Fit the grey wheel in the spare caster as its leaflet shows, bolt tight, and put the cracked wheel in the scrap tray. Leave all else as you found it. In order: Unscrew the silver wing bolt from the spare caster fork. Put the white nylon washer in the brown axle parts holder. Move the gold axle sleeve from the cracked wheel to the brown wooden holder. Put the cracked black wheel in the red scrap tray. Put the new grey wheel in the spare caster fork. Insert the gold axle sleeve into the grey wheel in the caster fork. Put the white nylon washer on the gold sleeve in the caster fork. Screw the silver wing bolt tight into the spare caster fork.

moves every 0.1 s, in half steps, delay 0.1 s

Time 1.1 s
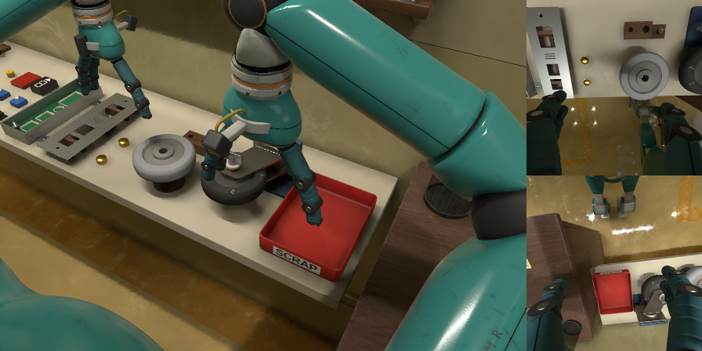C543 R502593341501600500417501556126t500425646i512574647m488574647e560568310 L436607417500600500583500444126t500575645i512426647m488426647e375583389

hold
B501502500
B505508502
B510515504
B515522505
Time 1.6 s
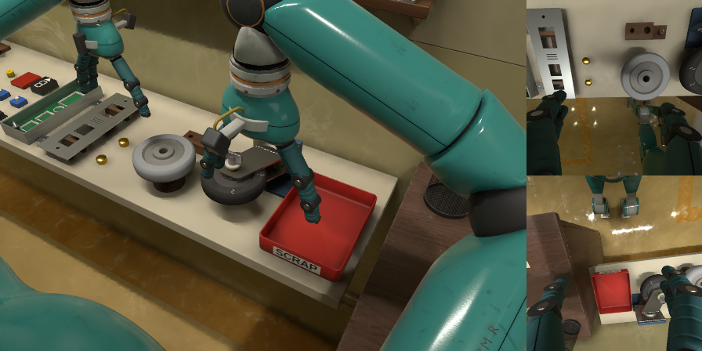C543 R501592345501600500417500556126t500425646i512574647m488574647e559568314 L434607419500600501583500444126t500575645i512426647m488426647e373583392

B518528506
B520532506
B521533507
B520532507
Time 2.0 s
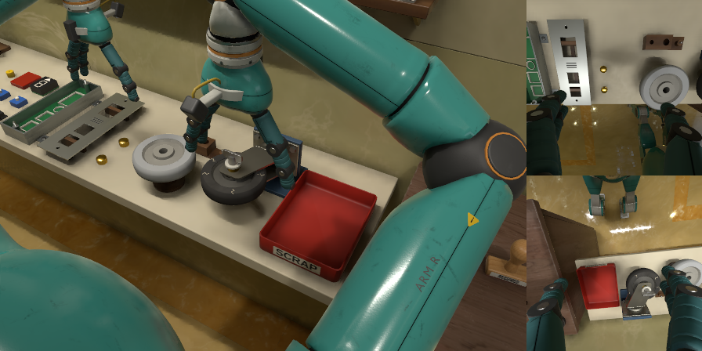C543 R493593360501600500416501554126t500425646i512574647m488574647e552568330 L424607434500600501584500446126t500575645i512426647m488426647e364583405

B519530507
B517526505
B513520504
B508512503
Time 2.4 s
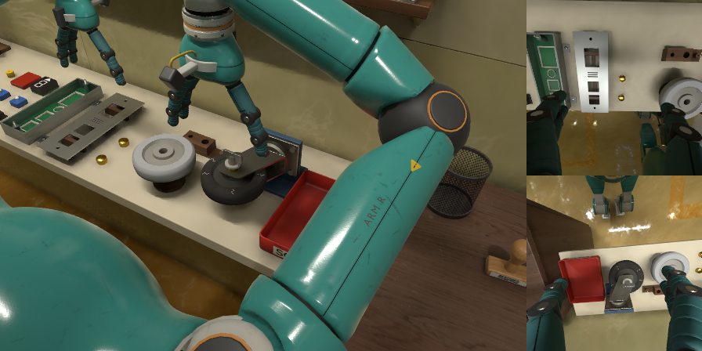C543 R486593374501600499415501553126t500425646i512574647m488574647e545568345 L416607446500600500585500447126t500575645i512426647m488426647e356583416

B503505501
hold
hold
hold
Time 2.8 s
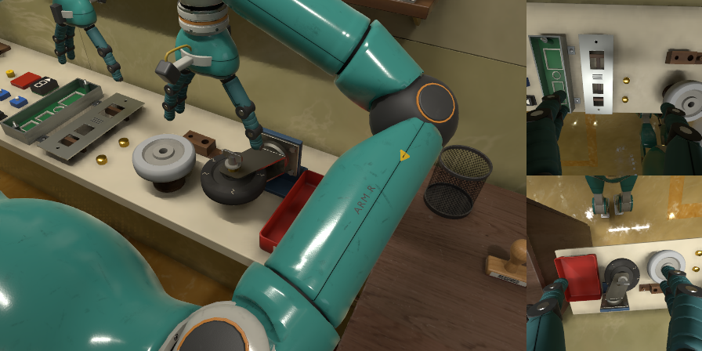C543 R485593375501600500415501552126t500425646i512574647m488574647e544568346 L415607447500600501585500447126t500575645i512426647m488426647e355583417

hold
R501512510500524500500t500504500i500496500m500496500e507478482 L511502487500476500500e500488498
R505526520500550500500t500512500i500488500m500488500e512456467 L524502469500450500500e502486498
R507530524500562500500e510452462 L530500461500438500500e506492502
